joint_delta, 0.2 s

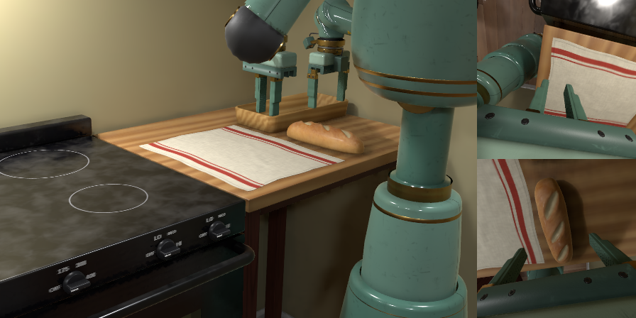R joints 1 -1 -7 103 46 -130 60, 337 -196 121, 0 0 -100, -10 -99 0, 110. L joints 24 30 -60 114 78 -122 6, 296 123 162, 0 0 -100, 99 -17 0, 28. Torso joints 641. Base. Camera -438 1175 472, 58 -75 -31, -79 -62 2

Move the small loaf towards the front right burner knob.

R500495504507502488502500 L516508485506510505511500 T476
